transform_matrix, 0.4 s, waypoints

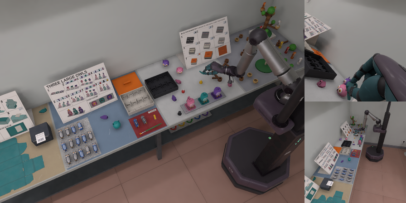R 532 271 133, 51 52 -69, 47 50 73, 0, tips 16 36 124, 16 56 125, 6 45 66, -10 42 59, -22 40 53. Base. Camera -463 1087 1526, 54 -21 -81, -42 -90 -5
matrix: -0.720 0.471 0.509 0.532 0.694 0.501 0.517 0.271 -0.011 0.726 -0.688 0.133; gripper: 0.000; thumb: 0.016 0.036 0.124; index: 0.016 0.056 0.125; middle: 0.006 0.045 0.066; ring: -0.010 0.042 0.059; little: -0.022 0.040 0.053
base: 0.000 0.000 0.000

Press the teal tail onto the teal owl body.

matrix: -0.415 0.828 0.377 0.504 0.740 0.066 0.669 0.290 0.530 0.557 -0.640 0.134; thumb: 0.016 0.042 0.123; index: 0.017 0.050 0.124; ring: -0.011 0.042 0.059; little: -0.021 0.040 0.053
